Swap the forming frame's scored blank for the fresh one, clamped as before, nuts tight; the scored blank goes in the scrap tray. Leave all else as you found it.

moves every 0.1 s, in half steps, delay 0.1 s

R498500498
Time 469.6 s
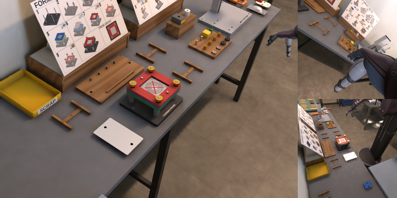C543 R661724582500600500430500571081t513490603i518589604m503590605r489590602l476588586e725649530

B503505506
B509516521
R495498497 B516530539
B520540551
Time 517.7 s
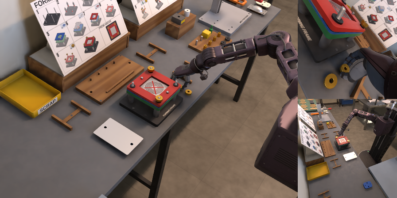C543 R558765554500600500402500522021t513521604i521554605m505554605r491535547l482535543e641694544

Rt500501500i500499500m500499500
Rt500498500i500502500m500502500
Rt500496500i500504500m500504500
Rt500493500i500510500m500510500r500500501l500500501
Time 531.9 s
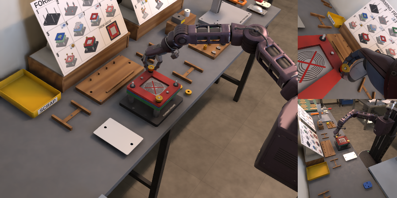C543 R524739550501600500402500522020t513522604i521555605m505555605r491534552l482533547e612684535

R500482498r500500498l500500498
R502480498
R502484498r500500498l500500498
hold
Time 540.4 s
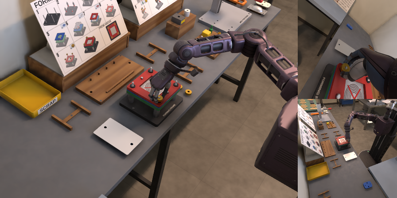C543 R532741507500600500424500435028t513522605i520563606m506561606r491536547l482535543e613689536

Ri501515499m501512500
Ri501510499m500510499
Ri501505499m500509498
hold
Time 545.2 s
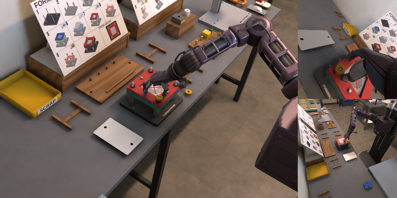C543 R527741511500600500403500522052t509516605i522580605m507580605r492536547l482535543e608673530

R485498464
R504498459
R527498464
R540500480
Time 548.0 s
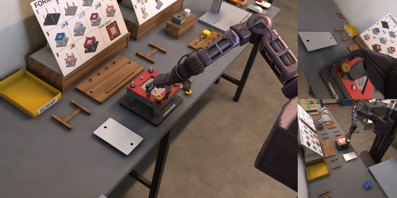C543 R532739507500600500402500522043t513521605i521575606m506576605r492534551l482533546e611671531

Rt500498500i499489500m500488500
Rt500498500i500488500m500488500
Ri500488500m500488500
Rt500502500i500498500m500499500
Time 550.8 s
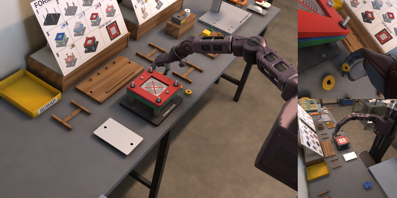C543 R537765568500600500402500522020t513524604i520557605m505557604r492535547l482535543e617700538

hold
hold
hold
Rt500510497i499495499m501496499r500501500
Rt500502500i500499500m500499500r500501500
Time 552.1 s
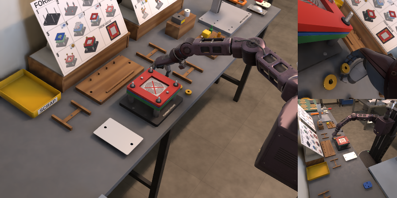C543 R537765568500600500402500522038t512514604i520565605m505565605r492534552l482533547e617700538

R500426498r500500502l500500501
R501400496l500500501
R501390490500498500500r500500502l501500502e515440504
R496392474498496500500e512440500
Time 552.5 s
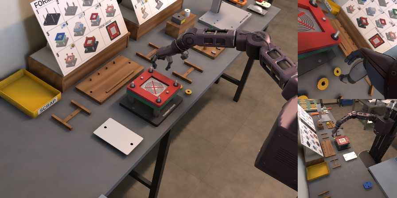C543 R537750568500600500402500522039t512514604i520565605m505565605r492534554l482533549e620693539

R491406453498488498500e508448497
R487438423496474499500e504468497
R482468400494462499500e497486496
R480488388492458499500e487496496
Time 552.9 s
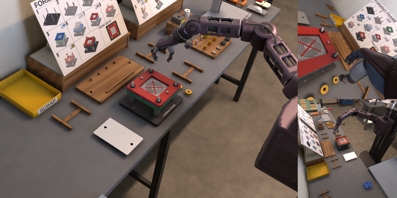C543 R534734554500600498400501506039t512514604i520565605m505565605r492533555l483533550e621683539

R480496384492456499500
R480502386492456499500
R482512398494460499500
R488530429496476499500
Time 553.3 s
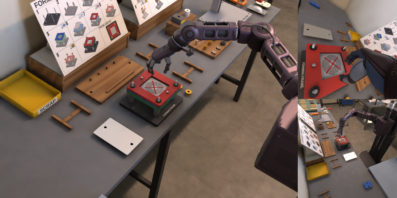C543 R530734532503600494403501477039t512514604i520565605m505565605r492533555l483533550e617684538

R495538462498490500500
R498528486
hold
hold
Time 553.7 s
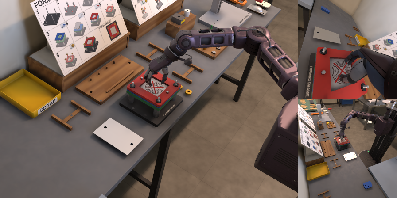C543 R529740527503600493404501472039t512514604i520565605m505565605r492533555l483533550e616687537

hold
R502498498
Rt500496501i500505502m500502501r500500502
Rt500488502i499513502m500509502r500498513l501498507
Rt500481500i498520500m499518501r498514537l500502525
Rt501481498i498518498m498521500r496541544l496524539
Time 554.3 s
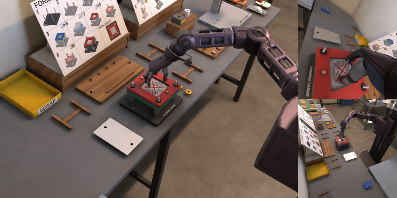C543 R529740527503600493404501472062t512502606i519578607m505574607r492532573l485531560e616687537

Rm498515498r497551531l491551528
Rt500493498r500541510l494551510
Rm500503499r501522499l498530497
Rm500501500r501510498l501512495
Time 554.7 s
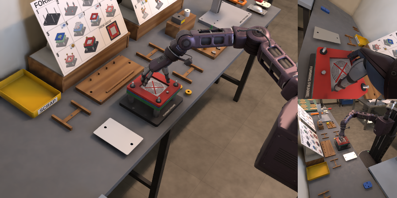C543 R529740527503600493404501472081t513490603i518589604m503589605r490586603l475584588e616687537

Rt501504501i500498501m500497500r500500499l501500500
Rt500513501i500494501m500491500r500490501l499492504
Rt500512501i500492502r500489502l497487505
Ri500493501r500490501l497487505
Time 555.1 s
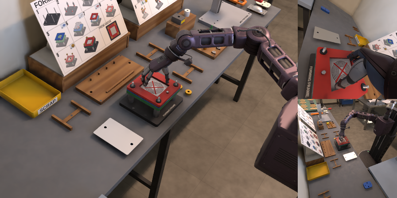C543 R529740527503600493404501472070t513500605i518583606m503582605r490580603l475578591e616687537

Ri500492501r500493499l498486503
Rl499486502
Ri500494500r500496499l501487501
Ri500495499l504488500
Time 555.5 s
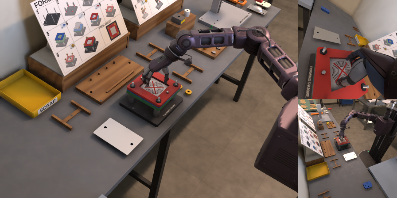C543 R529740527503600493404501472063t513502604i518575607m503581605r490573603l473560594e616687537

Ri500496499l505488499
Ri500495499l505488498
Rl505488497
Rl505489496
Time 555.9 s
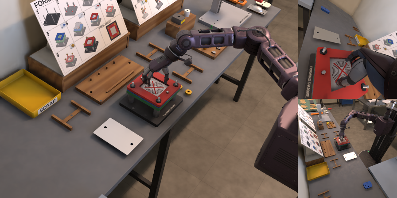C543 R529740527503600493404501472060t513502604i518568605m503581605r490571602l479545592e616687537

Rl504489495
Rl503492496
R500502498l502494496
R499512496l502497497
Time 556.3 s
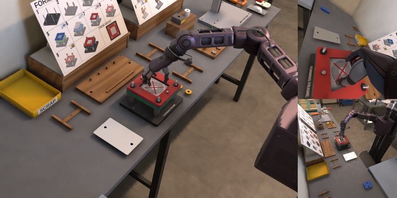C543 R529740527503600493404501472060t513502604i518568605m503581605r490571602l483533587e616687537

R499520496l501498497
R501526496l501498497
R502524498l501497497
R502514498500502500500l501497496e500502500
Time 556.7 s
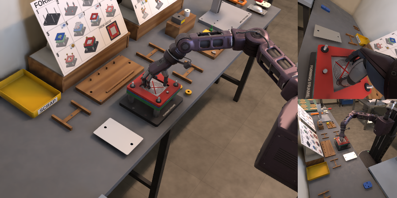C543 R529744527503600493404501472060t513502604i518568605m503581605r490571602l484530583e615689537

Re496492499
Rm499501501l501499497
Rm499500502l501499497
Rt500499500i500503500m499504501r500504500l501499497
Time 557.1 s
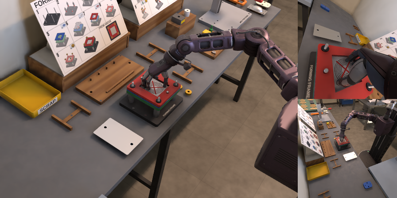C543 R529745527502600492404500473059t513502604i518568605m504581606r490571602l486527578e615689537

Rt500489499i500508500m500514498r500512499l500499497
Rt501484498i500508501m501515498r500513499l500499496
Rt501484497i500507500m501515497r500510499l500499496
Rt500487495i500505500m502515495r500507499l501499496
Rt502482491i499507499m501515494r499509499l500499496
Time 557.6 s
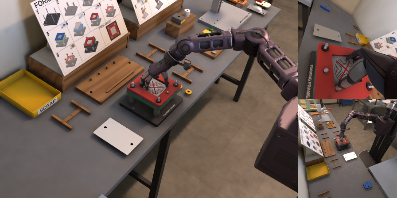C543 R529745527502600492404500473081t512491604i518577606m504594604r490582602l486526573e615689537

Rt504480490r497511498l500499496
Rt506480491i500504500r496513497l500499496
Rt501480490m503514494r493514496l500500496
Rt501479489i501503500m504514494r491514496l500500496
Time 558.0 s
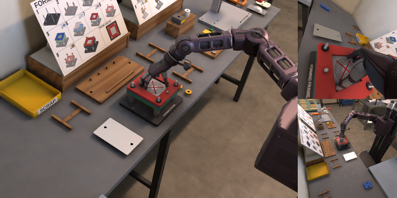C543 R530745527502600493404500473081t512492604i517583605m503596603r491583602l486525569e615689537

Ri500504499m506514494r490514496l500500496
hold
hold
Rt504484494i501506498m503507498r498508499l500501497
Rt508483493i502506498m505509497r497510498l500501497
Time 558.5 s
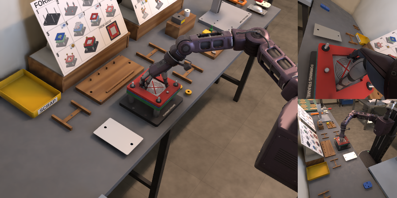C543 R530745527502600493404500474081t511493604i517585605m502597603r491584602l486524563e615689537

Rt509482492i502506498m506510496r495512497l500501497
Rt510482492i503505499m507512495r493514495l499501497
Rt505480491i502504499m508513494r490514495l499501497
Rt501479490m509514493l499501497
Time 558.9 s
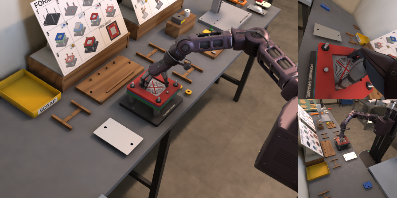C543 R530745527503600493404501473081t513494604i518586605m503598603r492585603l486526559e615688537

hold
hold
hold
R499500496500498500500
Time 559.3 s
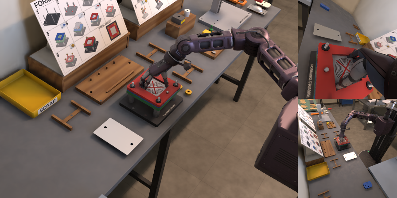C543 R530745527503600493403501474081t512494604i518587605m503598603r492585603l485527556e615688537

R500496498
R500484498
R500470498
R500470498
hold
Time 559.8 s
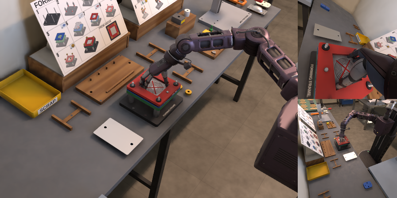C543 R530744528504600493404501474081t513495604i518587605m503599602r492586602l485527556e616688537

R499490496
hold
hold
R499492496504498501500
R497490496508498501500
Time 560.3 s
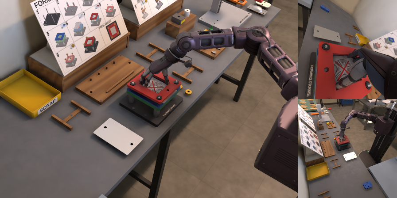C543 R530742528503600493404501474081t512495604i518587605m503599602r492586602l485527556e616687537

R497482496
R499474496
R499476496
R499484496
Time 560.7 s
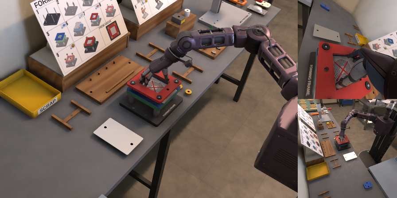C543 R530739528503600496404502473081t513495604i518587605m503599602r492586602l485527556e616685537

hold
hold
R499494496504500501500
R499492496506500501500
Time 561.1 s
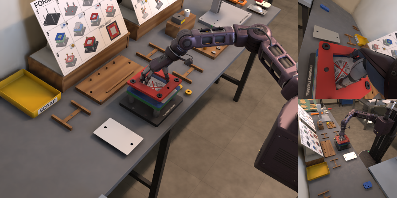C543 R530739528503600496404502474081t513495604i518587605m503599602r492586602l485527556e616684537

R499480496
R499470496
R499474496
hold
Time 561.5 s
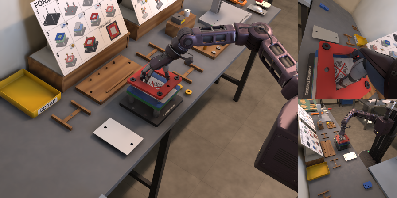C543 R530736527503600498403502474081t511495604i518587605m504599602r492586602l485527556e616683537

hold
hold
R502488498
R504480499
R512480511
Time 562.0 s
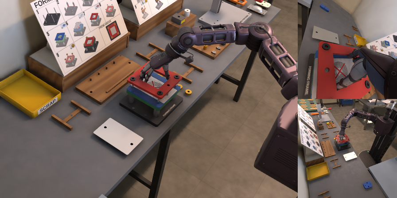C543 R530735527503600498404502473081t511495604i518587605m504600602r492587602l485527556e617682537

R522486525
R537490545
R549492560e549506517
R560492570502502500500e555506519
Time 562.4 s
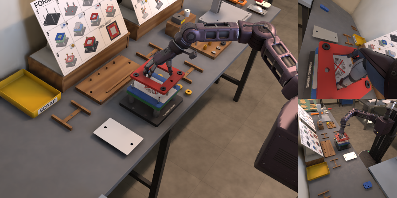C543 R535733534503600498404502474081t511495604i518587605m504600602r492587602l485527556e623683540

R565492576e555506517
R563492578e550512513
R563492578e548508510
R563494578
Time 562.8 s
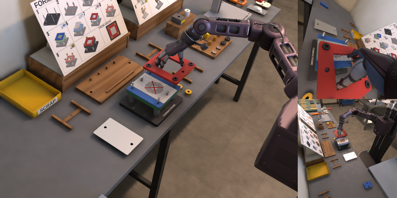C543 R548732550503600499403502474081t511495604i518587605m504600602r492587602l485527556e633685542

R563492576502502500500
R563494576
R563498576
R561516574
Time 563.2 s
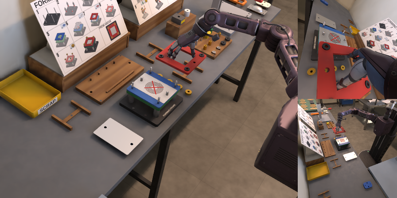C543 R559732564503600499403502475081t511495604i518587605m504600602r492587602l485527556e639687543

R553536565502502500500
R541562549e502526502
R528580528
R514588512
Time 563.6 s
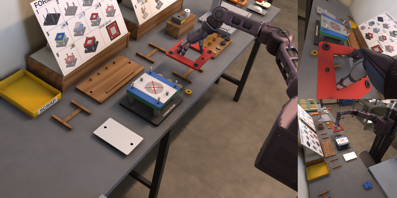C543 R570741579503600499403503476081t511495604i518587605m504600602r492587602l485527556e641693544

R504586501
R502570498
R501550496
R502528498
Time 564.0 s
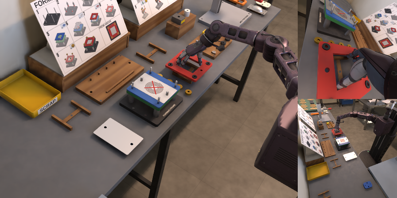C543 R571757580503600499403503476081t511495604i518587605m504600602r492587602l485527556e639700544

R499516496
R500506498
R499504496
hold
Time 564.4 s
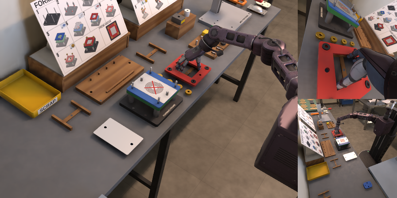C543 R571762580503600499403503476081t511495604i518587605m504600602r492587602l485527556e638703543

hold
Rt505498500i500496501m500498502r498499500l500501497
Rt507502499i500494501
Rt508502499l500501497
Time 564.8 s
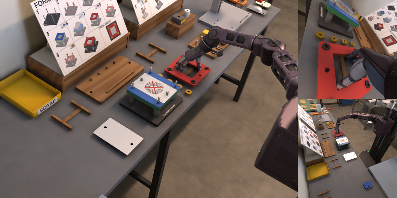C543 R571762580503600500403502476081t513496605i518584605m503599603r491586602l485527554e638703543

Rt508501499r499502500
Rt506499499
Rt503500499r500504499
Rt499501498
